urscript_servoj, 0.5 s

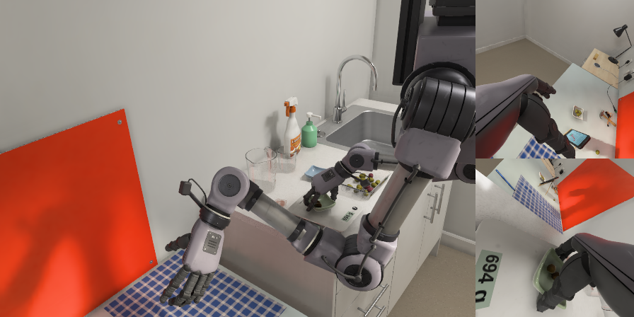R joints -29 0 120 17 -50 -53, 324 -248 39, 24 -22 -95, 76 65 4, 81, tips 14 -5 125, 25 96 127, 5 87 125, -12 43 56, -28 40 51. L joints 12 5 110 -32 -98 127, 504 412 267, 72 10 -69, 43 -84 32, 96, tips 15 12 123, 26 -105 124, 5 -106 125, -16 -106 122, -40 -102 103. Torso joints 751. Base. Camera 99 924 851, 36 -81 -47, -93 -37 -7
servoj([-0.5119, 0.0059, 2.0941, 0.2891, -0.8784, -0.9185]) # right
rq_move(40) # right
set_thumb([0.014, -0.005, 0.125]) # right
set_index([0.025, 0.096, 0.127]) # right
set_middle([0.005, 0.087, 0.125]) # right
set_ring([-0.012, 0.043, 0.056]) # right
set_little([-0.028, 0.040, 0.051]) # right
servoj([0.2126, 0.0847, 1.9214, -0.5538, -1.7191, 2.2105]) # left
rq_move(0) # left
set_thumb([0.015, 0.012, 0.123]) # left
set_index([0.026, -0.105, 0.124]) # left
set_middle([0.005, -0.106, 0.125]) # left
set_ring([-0.016, -0.106, 0.122]) # left
set_little([-0.040, -0.102, 0.103]) # left
set_torso([0.751])
set_base([0.000, 0.000, 0.0000])

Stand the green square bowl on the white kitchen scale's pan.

servoj([-0.5092, 0.0052, 2.0861, 0.2872, -0.8774, -0.9189]) # right
rq_move(33) # right
set_thumb([0.014, -0.007, 0.124]) # right
set_index([0.025, 0.097, 0.126]) # right
set_middle([0.005, 0.091, 0.125]) # right
set_little([-0.027, 0.040, 0.051]) # right
servoj([0.2129, 0.0847, 1.9224, -0.5539, -1.7202, 2.2098]) # left
